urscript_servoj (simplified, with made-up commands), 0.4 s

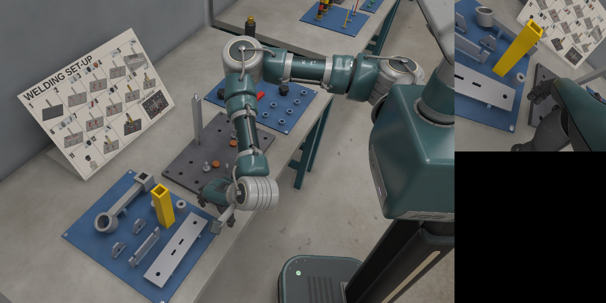R joints 91 14 -109 114 61 -105 141, 445 4 80, -2 -6 -100, 76 -65 3, 75, tips 15 2 124, 24 92 125, 7 92 125, -10 40 66, -22 40 59. Torso joints 682. Base. Camera 399 471 860, 3 -65 -76, -100 -6 1
servoj([1.5801, 0.2447, -1.9077, 1.9880, 1.0614, -1.8275, 2.4579])
rq_move(55)
set_thumb([0.015, 0.002, 0.124])
set_index([0.024, 0.092, 0.125])
set_middle([0.007, 0.092, 0.125])
set_ring([-0.010, 0.040, 0.066])
set_little([-0.022, 0.040, 0.059])
set_torso([0.682])
set_base([0.000, 0.000, 0.0000])

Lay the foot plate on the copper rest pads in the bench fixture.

servoj([1.5520, 0.1010, -1.9380, 1.6498, 0.9817, -1.6261, 2.1532])
set_thumb([0.015, 0.001, 0.124])
set_torso([0.687])
